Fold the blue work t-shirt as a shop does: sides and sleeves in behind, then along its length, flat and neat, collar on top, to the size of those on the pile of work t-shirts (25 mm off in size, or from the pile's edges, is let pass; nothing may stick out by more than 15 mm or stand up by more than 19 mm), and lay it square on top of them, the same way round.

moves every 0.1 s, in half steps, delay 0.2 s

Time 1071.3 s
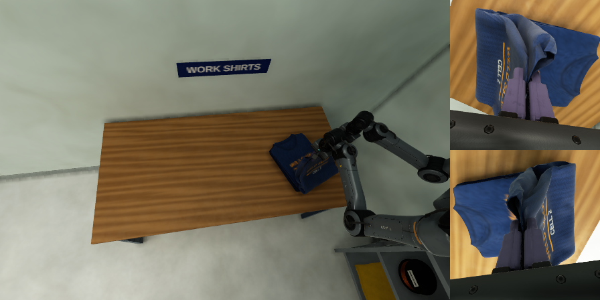C563 R680743391501600499553499415008e750694335 L640743367500600500448501585008e650694279

R494510511497500499500 L494510511
R494508511 L493510509
R493510509 L493510509
R495510509 L495508509497500499500
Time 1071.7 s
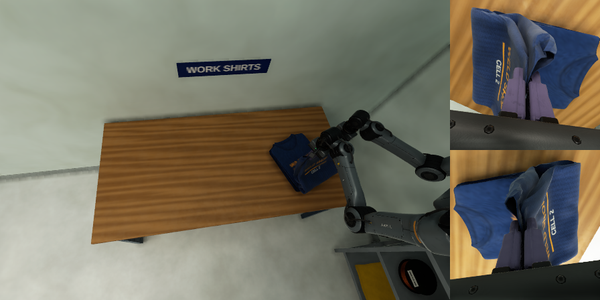C563 R678745394501600498553498415008e747693337 L638745369501600498448502585008e651694282

R497508508499500498500 L497508508
R495508509 L495506509
R494506507498500501500 L496506506
L497504503
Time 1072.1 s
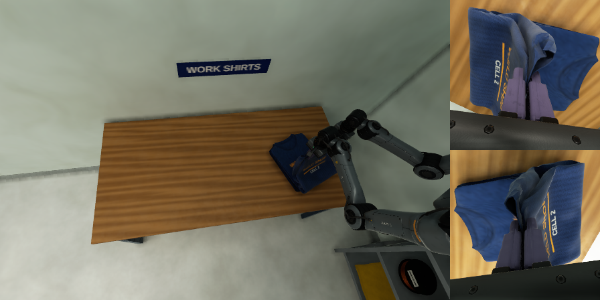C563 R677747396502600498552497415008e745693338 L637747371502600497448503585008e651693284

hold
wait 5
R502500499
L501500497 B501500500
R501500497 L503500497 B502500500
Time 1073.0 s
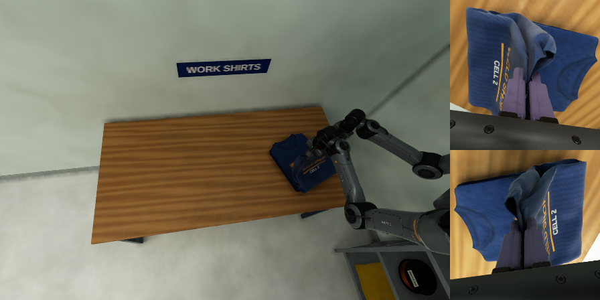C563 R677748396502600497552497415008e744693338 L637748371502600497448503585008e651693285

R501500497 L503498497 B502500500
R502500495 L503498497 B503500500
R504500494 L502500495 B503500501
R504500494 L502500495 B504500501
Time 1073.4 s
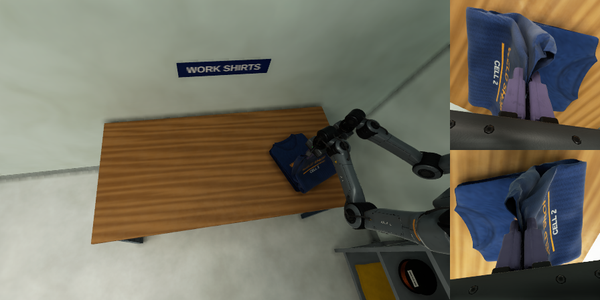C563 R677748396502600497552497415008e744693339 L637748371502600497448503585008e651693285

R505500491 L505500491 B505500500
R505500491 L507500491 B505500500
R505500491 L506500489 B505500500
R505500487 L506500489 B506499500
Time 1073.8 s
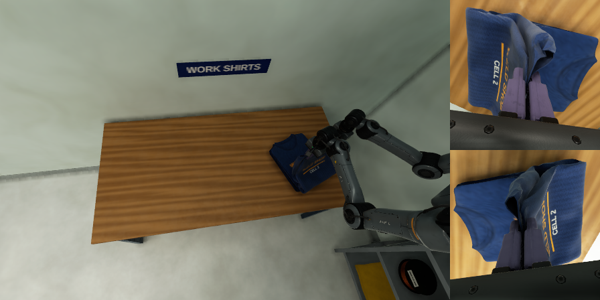C563 R677748396502600497553497415008e745693339 L637748371502600497447503585008e650694285

R507500486 L506500489 B507499500
R509498490 L506498489 B508500501
R507500486 L507500486 B508500501
R507500484 L508500484 B508500501
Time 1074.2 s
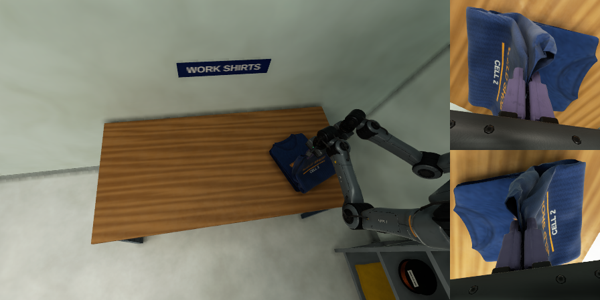C563 R677748396502600497553497415008e746694340 L637748371502600497447503585008e649694284

R511500485 L511500485 B509500500
R511500485 L509500485 B510500500
R510500483 L508500484 B510500500
R512500482 L511500480 B510500501
